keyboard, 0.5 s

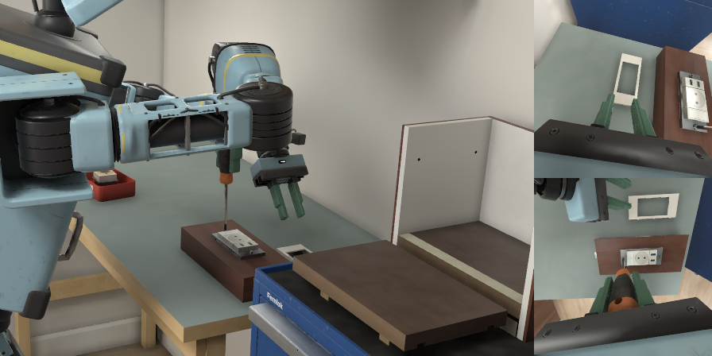R -51 522 1698, 0 100 0, 64 0 -77, 33. L 85 642 1762, 31 77 -56, -87 0 -49, 30. Base. Camera 728, 2 31 95, 100 -5 0

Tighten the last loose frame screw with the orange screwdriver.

R> a3 q64 x33
